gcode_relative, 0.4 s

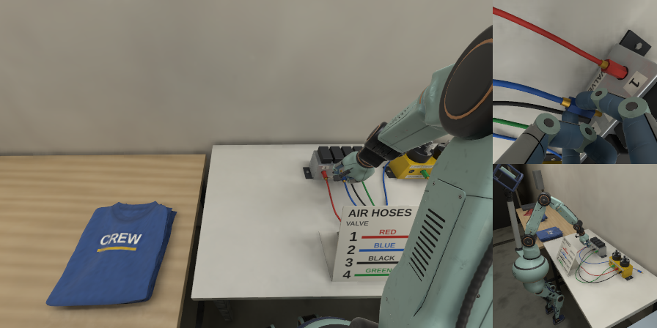R 424 -248 89, 29 -8 -95, 93 -22 30, 19, tips 0 28 101, 12 3 142, -11 0 142. Base. Camera 50 192 670, 66 -15 -74, -22 -98 0

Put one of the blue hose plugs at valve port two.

G91 G1 X1.2 Y2.5 Z-28.1 A0.1 B0.2 C-0.1 S3.5
